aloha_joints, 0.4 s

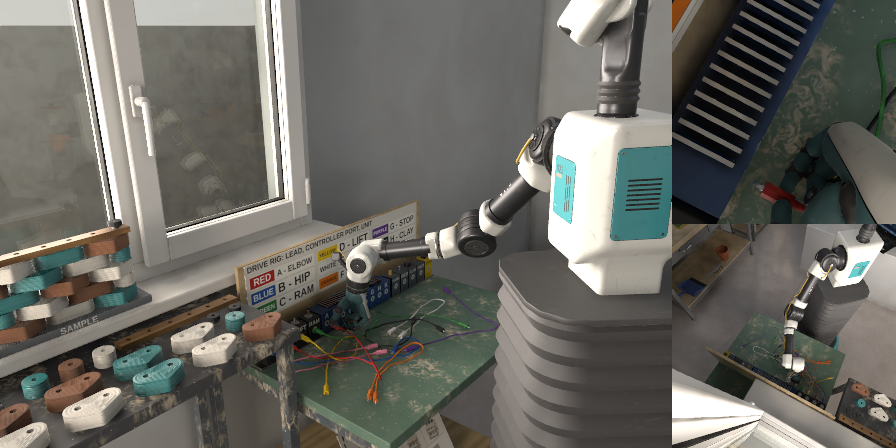R joints 20 34 55 -148 67 -58, 499 -431 33, 61 32 -72, -50 -55 -67, 0, tips 18 35 106, 19 56 108, 6 45 63, -10 43 56, -22 42 51. Torso joints 385. Base. Camera 469 944 783, 1 -95 -30, -100 0 -4
[0.345, 0.595, 0.951, -2.585, 1.171, -1.010, 0.00, 0.018, 0.035, 0.106, 0.019, 0.056, 0.108, 0.006, 0.045, 0.063, -0.010, 0.043, 0.056, -0.022, 0.042, 0.051, 0.385, 0.000, 0.000, 0.000]

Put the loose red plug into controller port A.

[0.396, 0.590, 0.865, -2.587, 1.142, -1.053, 0.00, 0.021, 0.057, 0.092, 0.024, 0.034, 0.091, 0.006, 0.045, 0.063, -0.010, 0.043, 0.056, -0.021, 0.041, 0.052, 0.385, 0.000, 0.000, 0.000]
